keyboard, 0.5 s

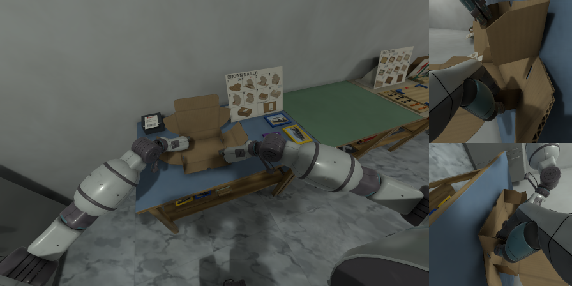R 73 585 452, -15 72 68, -98 1 -22, 0, tips 22 49 153, 32 65 154, 7 68 154. L -190 594 538, -17 62 76, -97 1 -22, 0, tips 18 -49 152, 29 -66 155, 6 -66 153. Base. Head -13 48. Camera 646, 0 75 66, 100 0 0

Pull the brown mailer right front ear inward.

R> a6 r2 w26 k20 l5
